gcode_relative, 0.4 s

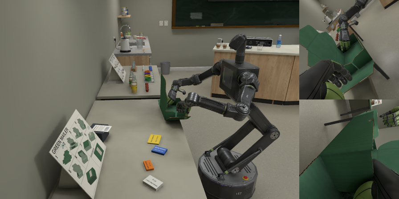R 544 -136 815, 63 3 -78, 0 100 4, 0, tips 14 34 122, 18 46 122, 5 46 125, -12 46 121, -27 86 110. L 503 267 925, 9 -20 -98, -3 98 -21, 46, tips 15 -16 124, 21 -77 125, 4 -77 125, -13 -77 121, -27 -79 109. Base. Camera 895 1636 1610, -11 -92 -38, -99 12 -1

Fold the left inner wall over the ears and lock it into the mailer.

T1 G91 G1 X-0.1 Y0.4 Z0.1
T2 G91 G1 X-1.9 Y26.4 Z-56.4 A-2.1 B3.9 C0.8 S45.8
